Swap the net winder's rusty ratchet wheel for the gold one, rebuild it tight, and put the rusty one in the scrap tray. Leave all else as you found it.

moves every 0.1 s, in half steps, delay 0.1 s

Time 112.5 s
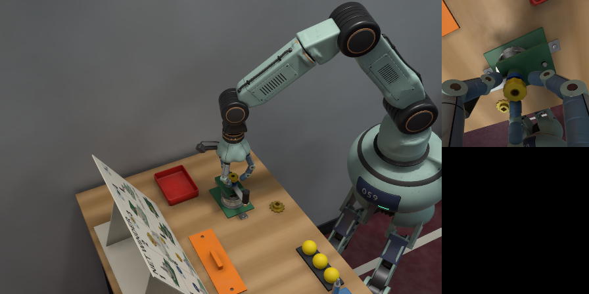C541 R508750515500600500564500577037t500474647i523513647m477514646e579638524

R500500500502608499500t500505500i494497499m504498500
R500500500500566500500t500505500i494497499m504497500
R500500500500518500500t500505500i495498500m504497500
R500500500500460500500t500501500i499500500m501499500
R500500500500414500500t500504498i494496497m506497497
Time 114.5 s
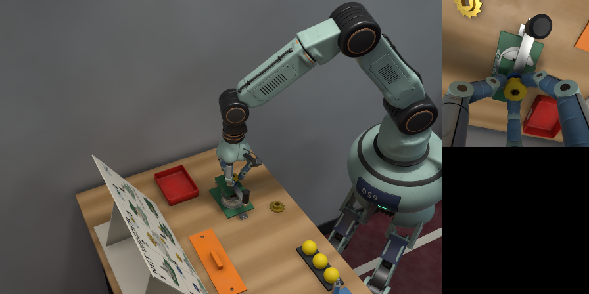C541 R508750515500600500409500459025t500480646i520506646m481507646e580638523

R498500501498388501500
R497500499500390500500t500509496i487493493m516502494
R496500498500390500500
R498500497500386500500i487489493m517505495
R497498499498386501500
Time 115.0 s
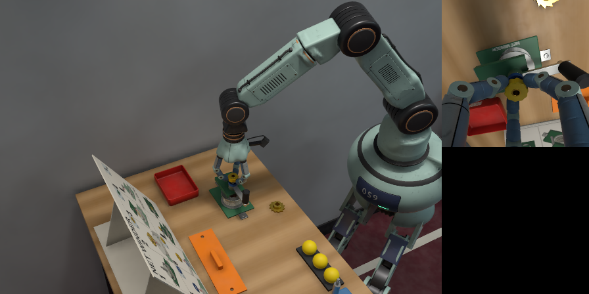C541 R508750515500600500490500401024t500481645i519509646m481507646e579638524

R499498498498390501500
R500498500500388500500i490486493m514499494
R500498500500388500500i491483493
R500498500498388501500m512496495
R500496500498388501500
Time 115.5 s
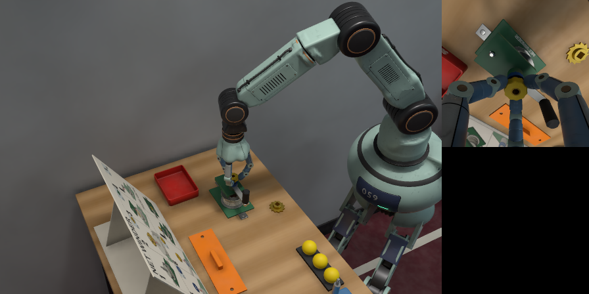C541 R508749515500600500580500440024t500480646i519507646m484513646e579638524

R500496500501396502500i488490493m512495495
R500498500501434502500i487492493m514497494
R502498499500476500500
Ri486493493m518500493
hold
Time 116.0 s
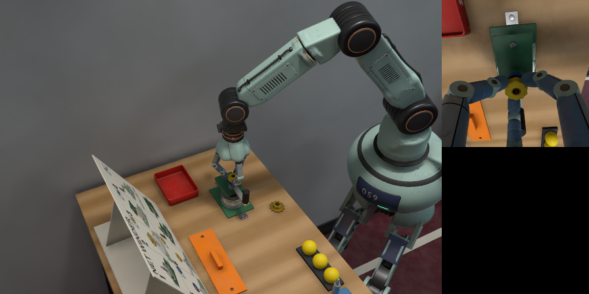C541 R508749515500600500599500486024t500481646i519507646m481509647e580638524

hold
R502490499
R499482498500506500500
R488472491500540500500i486494493m513494493
R474464483500580500500i485495493m511491494
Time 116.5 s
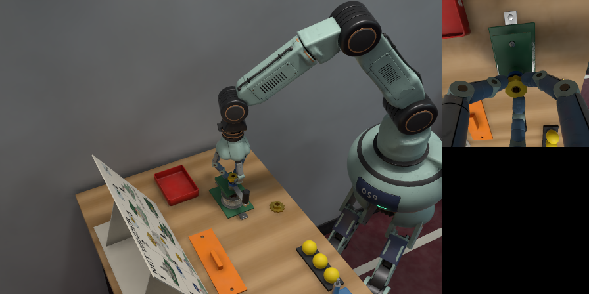C541 R507746514500600500596500474022t500484645i520507647m488515645e580638524

R460472474500600500500t500505498i485496493m505489496
R455490470502602499500t500502500i491498497m501493499
R501502502500496500500t500503500m502496499
Ri496499499m503497499
R512498509t500503499i495499498m504498498
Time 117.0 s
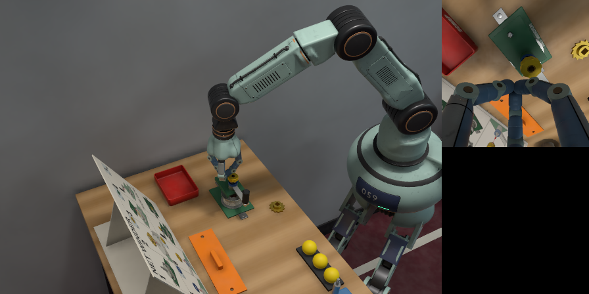C541 R503743512500600500581500442000t500491643i506502642m493504642e579639523

Rt500504499i495498498m504497498
hold
Rt500495504i506504505m494504505
Rt500498504i503503505m496502505
Rt500500503i501502504m498501504
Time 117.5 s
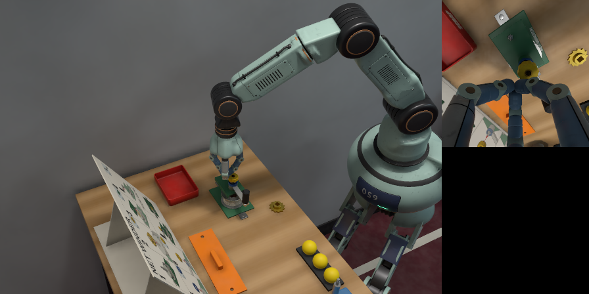C541 R503743512500600500581500442007t500488646i509505645m490506645e579639523

Rt500504500i498499501m502499501
Rt500504500m502499500
R503500501500530500500t500486500i512507500m489506500
R505500502502576499500t500476500i520511500m482511500
R509500504502604499500
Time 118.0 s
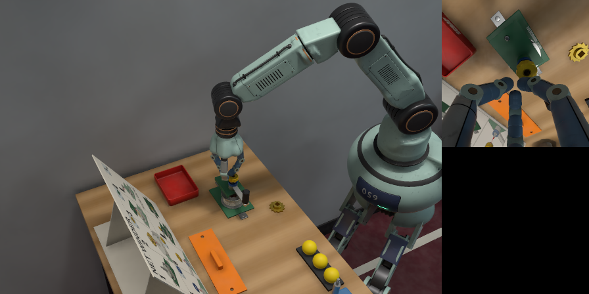C541 R504743512500600500563500422025t500478647i517510647m482510647e579639523

R511500507502610499500m490506500
R515500510502616499500
R515500510500614500500
R513500506500612500500
R510504506502614499500
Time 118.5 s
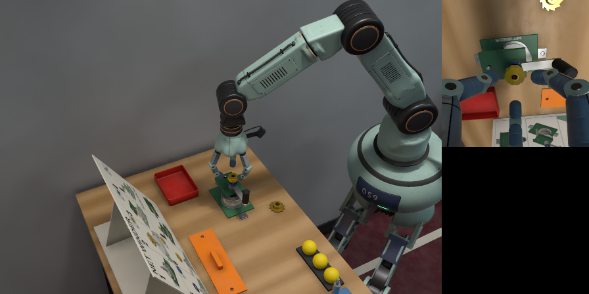C541 R507743514500600500463500407048t500468647i528516647m473516647e582636524

R506510503502612499500
R503514501502614499500
R500516500500614500500
R500518500500614500500
R500518500502614499500
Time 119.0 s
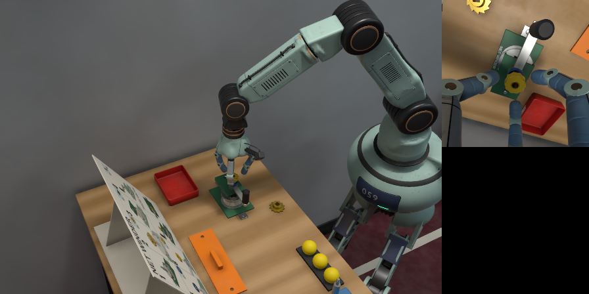C541 R508747515500600500401500487048t500468647i528516647m472516647e581637524

R499518498502614499500t500501500i498500500m501499500
R499514498501614502500t500503499i496498499m503498499
R500510500501612502500t500507498i491495497m509495497
R501504502500584500500t500505500i496497500m504498500
R501502502500538500500i497499501m502499501
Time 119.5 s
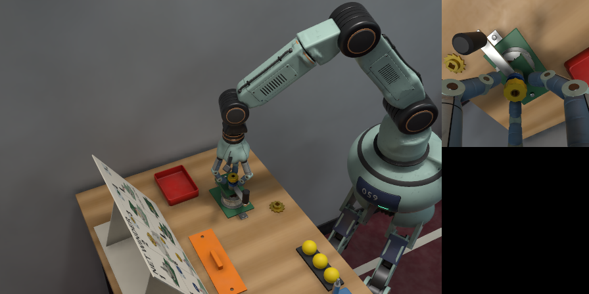C541 R508750514500600500434500576035t500473645i521512645m478513645e579638523

Rt500502501i498499501m501499501
Rt500504501i497498501m503498501
Rt500504500i496498500m504498500
Rt500505500i496497500m504498500
Rt500505500i498499500m505497500
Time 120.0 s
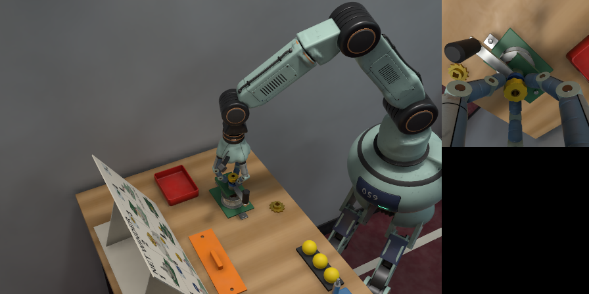C541 R508750515500600500438500578028t500478647i519511647m481511647e579638523

Rt500501500m501500500
Rt500505497i492495496m507496496
Rt500509496i487492494m511493494
Rt500509496i487492493m512493494
Ri488493494m511494495
hold
R500500500500474500500
R499498498500432500500
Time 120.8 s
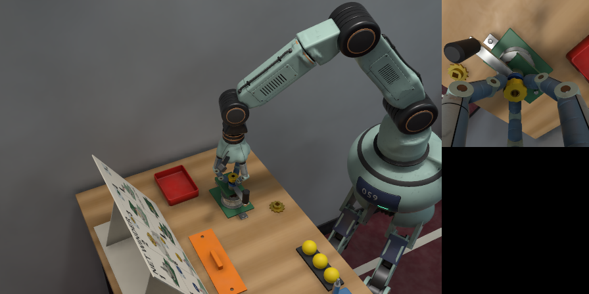C541 R508750515500600500436500577025t500480646i517510647m482510646e579638523

R501498497499406498500
R502500499499398498500i491490494m514498494
R500500500498398501500i492488495
R500498500498396501500i494485494m517501494
R501498497500398500500t500510496i494481494m518502494
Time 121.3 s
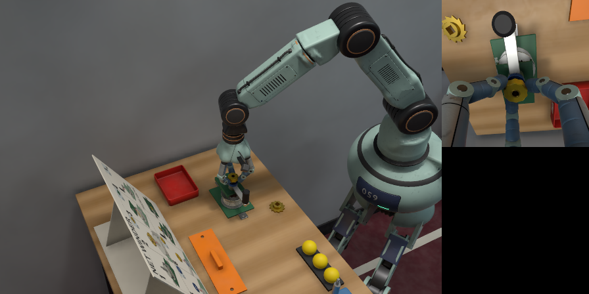C541 R508750515500600500400500501024t500480646i513516646m481505645e579638523

R501500497500398500500t500512494i494479492m518501493
R502500499498416501500i491481492m519500492
R502500499499444498500i492480492m519500492
R503498501500460500500t500513494i493480492
R502500499500464500500
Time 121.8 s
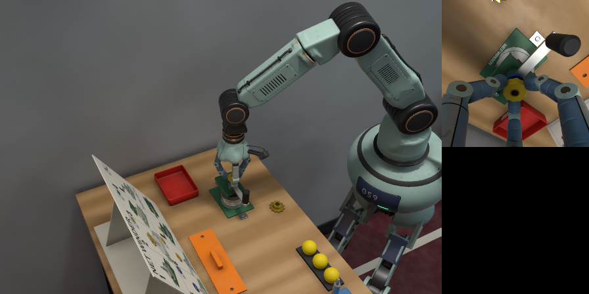C541 R508750514500600500425500434024t500480646i515511646m482508646e579638523

R500500500500502500500
Rm520501492
R502500499500508500500i490481491
hold
hold
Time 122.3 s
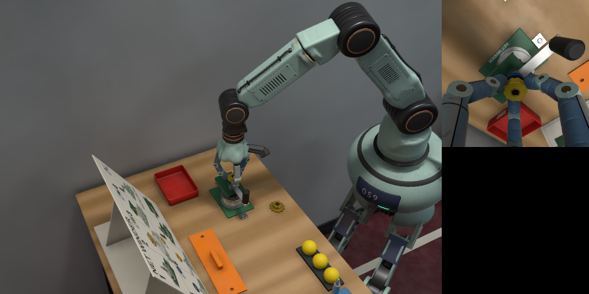C541 R508750515500600500426500433024t500480646i517511646m482508646e579638523

Rt499513494i488480490m520500491
R502500499500508500500t499515493i486479489m523499490
R502500499500520500500i486479488
R502500499500524500500
R502500499500524500500
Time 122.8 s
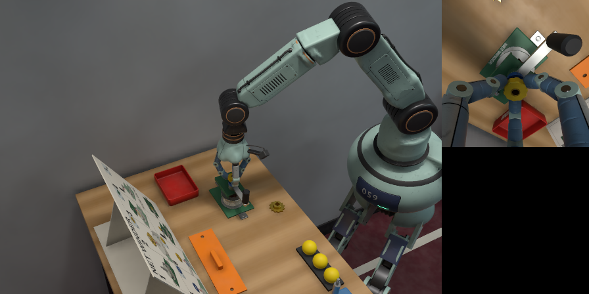C541 R508750515500600500419500442024t500480646i518509646m484510645e579638524

R502498499500516500500m521497490
hold
R502496496t500515493i483483489m519496491
R502494496
Ri482484488m519495491
R502492496
R502490496
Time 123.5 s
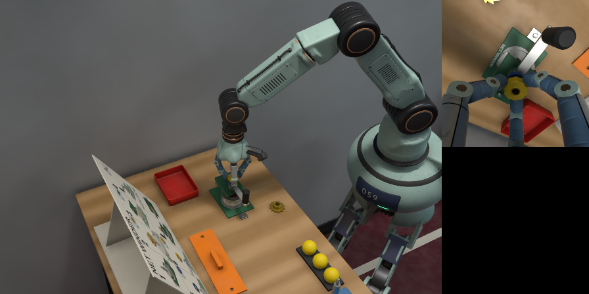C541 R508749515500600500415500448024t500480646i520505646m487513645e580638524

R502492499t500515493i479490489m514489491
R501490497i478491489m513487492
R501490497
R500492500i477492488m512487492
R498494501
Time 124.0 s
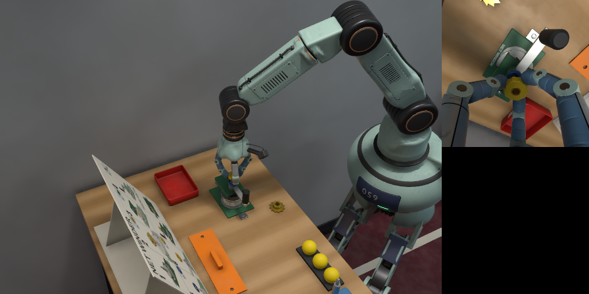C541 R508747514500600500415500448024t500480646i520505646m487513645e581637524

R498496501t500514493i479493489m511487492
R500498500t500511495i483495492m507489495
Ri484495493
Rm510490494
R497500499m512491494
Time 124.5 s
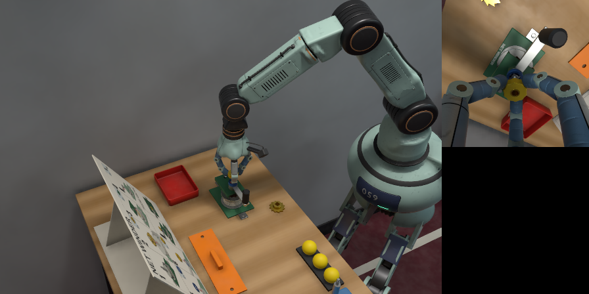C541 R508746514500600500415500448024t500480646i517509646m482511646e581637524

R472488484502514499500
R440474463502530499500
R421488450500540500500
R416514449500542500500t500512495i485492493m515489492
R430552457500542500500t500514494i483491491m517488490
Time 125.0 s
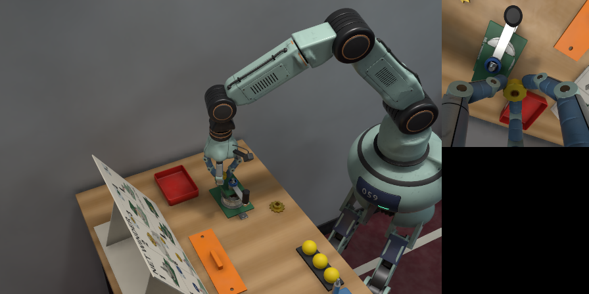C541 R495744507500600501405501468024t500480646i517509646m482511646e571647520

R451582470500540500500t500515493i482490490m519487489
R472596484498540501500
R488594491499536503500
R495580496499524503500
R500558500
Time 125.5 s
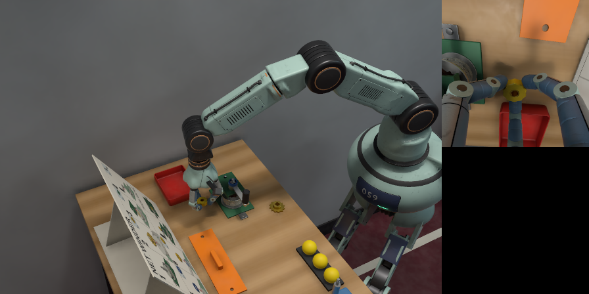C541 R485765501501600500400501503023t500480646i516509646m482510646e559663517

R501530502t500514494i483492491m517488490
R500510500t500510496i487494494m513490493
hold
Ri488494494
Rt500511495m514491493
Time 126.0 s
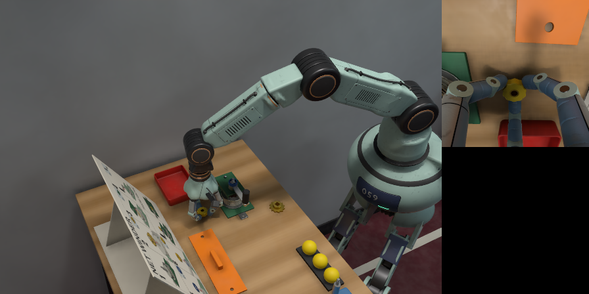C541 R485771501500600500400500505024t500480646i516509646m482510646e558665516

R501502502
R501506502
R500508500
R500510500
R500500500t500512495i487493494m515491492
Rt500514494i485492492m516490491
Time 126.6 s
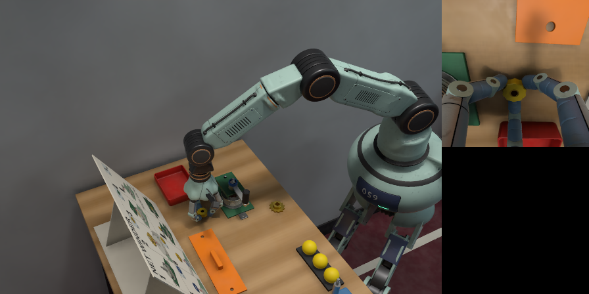C541 R485772501500600500400500505024t500480646i516509646m482509646e558665516

Rm516489491
Rt500513494
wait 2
Rt500512495i486493493m515490492
Rt500505498i494497497m507495497
Rt500499500i501500500m499500500
Rt500498500i502501500m498501500
Rt500496500i503502500m496502500
Rt500493500i507505500m494504500
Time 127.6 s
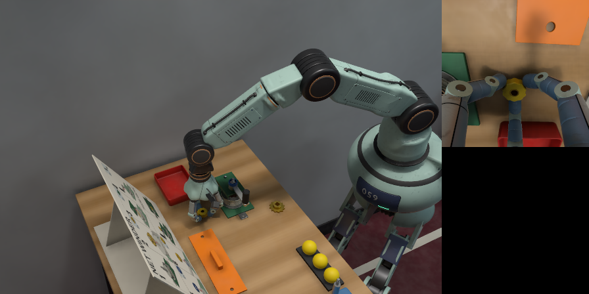C541 R485772501500600500400500505028t500477646i518510646m480511646e558665516

Rm494504500
Rt500497500
hold
hold
R500498500
R502480499m499501501
